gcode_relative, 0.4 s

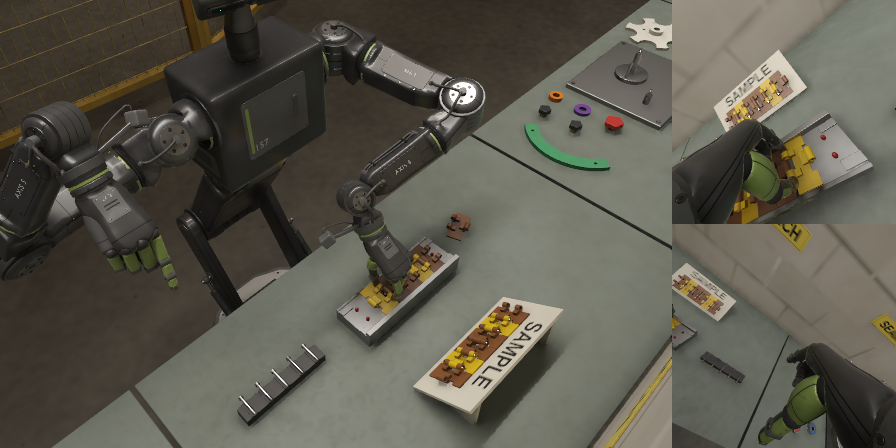R 296 -404 401, 0 0 -100, 100 0 0, 72, tips 15 -12 123, 15 106 124, 6 44 75, -10 40 66, -21 39 60. L 425 -11 55, -1 -1 -100, -100 -2 1, 22, tips 14 -21 124, 16 -71 125, 7 -45 63, -10 -43 56, -22 -42 51. Base. Camera 872 -555 1066, -49 45 -75, 70 72 -3

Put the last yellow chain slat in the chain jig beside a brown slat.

T1 G91 G1 X0.0 Y0.0 Z0.0 A0.0 B0.0 C0.0 S71.8
T2 G91 G1 X-0.3 Y5.5 Z-4.4 A0.0 B0.0 C-0.3 S7.0
T2 M100 (thumb) 1.5 -0.2 -0.1
